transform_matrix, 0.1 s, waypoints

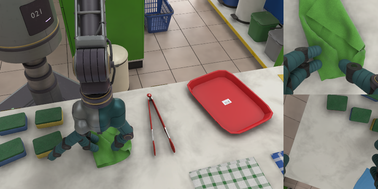R 523 -663 276, 0 0 -100, 34 94 0, 202, tips 0 -119 232, 37 116 235, 0 116 235, -37 116 235. L 739 -307 36, -1 0 -100, 80 61 -1, 39, tips 0 34 232, 37 -34 235, 0 -34 235, -37 -164 207. Camera 1102 -658 797, -37 58 -72, 85 53 0
right matrix: -0.941 0.339 0.001 0.523 0.339 0.941 0.002 -0.663 0.000 0.002 -1.000 0.276; gripper: 0.202; thumb: 0.000 -0.119 0.232; index: 0.037 0.116 0.235; middle: 0.000 0.116 0.235; ring: -0.037 0.116 0.235
left matrix: -0.605 0.796 -0.013 0.739 0.796 0.605 -0.004 -0.307 0.005 -0.013 -1.000 0.036; gripper: 0.039; thumb: 0.000 0.034 0.232; index: 0.037 -0.034 0.235; middle: 0.000 -0.034 0.235; ring: -0.037 -0.164 0.207

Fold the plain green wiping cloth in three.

right matrix: -0.940 0.340 0.001 0.522 0.340 0.940 0.002 -0.664 0.000 0.002 -1.000 0.276
left matrix: -0.605 0.796 -0.009 0.738 0.796 0.605 -0.006 -0.307 0.001 -0.011 -1.000 0.030; thumb: 0.000 0.033 0.232; middle: 0.000 -0.033 0.235; ring: -0.037 -0.165 0.207
